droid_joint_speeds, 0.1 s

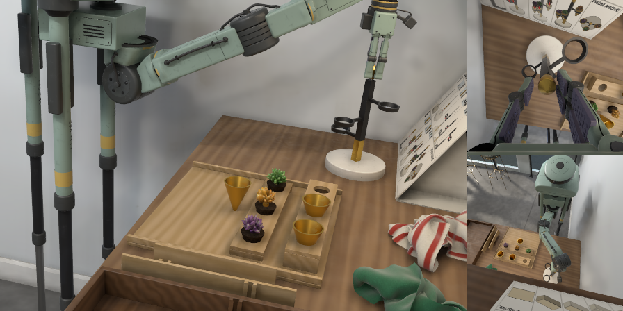R joints 12 118 -82 41 103 -116 -158, 828 114 277, 0 0 -100, 21 -98 0, 37. Torso joints 621. Base. Camera 771 -1388 619, -17 91 -39, 97 22 9

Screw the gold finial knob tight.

[-0.03, 0.00, -0.01, -0.07, -0.03, 0.00, -0.05, 0.69, 0.000, 0.000, 0.000, 0.00]
